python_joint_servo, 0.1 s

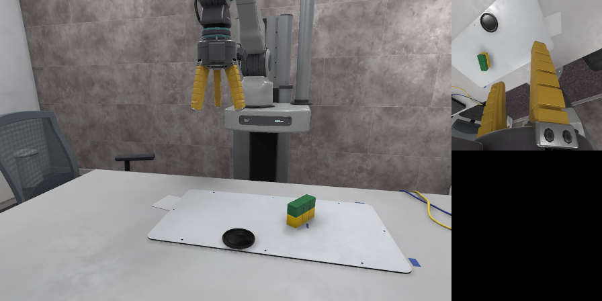R joints 3 33 97 50 11, 498 -21 247, 0 0 -100, -23 -97 0, 84. Torso joints 506. Camera 1103 157 313, -93 -25 -26, -25 97 -1
arm.servo_j([0.049, 0.584, 1.686, 0.875, 0.184])
arm.gripper.move(0.084)
torso.move(0.506)

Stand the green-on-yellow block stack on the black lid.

arm.servo_j([-0.046, 0.635, 1.663, 0.849, 0.345])
arm.gripper.move(0.080)
